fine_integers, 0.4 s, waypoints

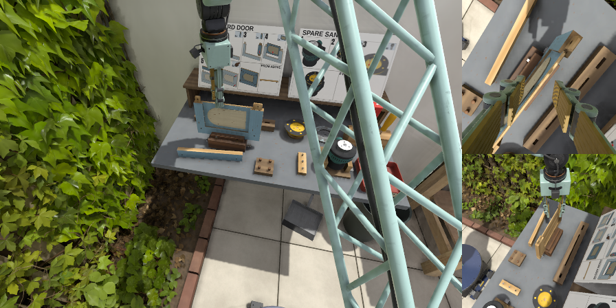R 793 443 1055, 2 1 -100, 88 48 2, 48. Camera 56 226 1582, 64 14 -75, 21 -98 0
79264,44282,105536,15955,26915,247,4781

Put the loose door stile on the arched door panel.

75787,42739,106479,7290,30462,46,4780
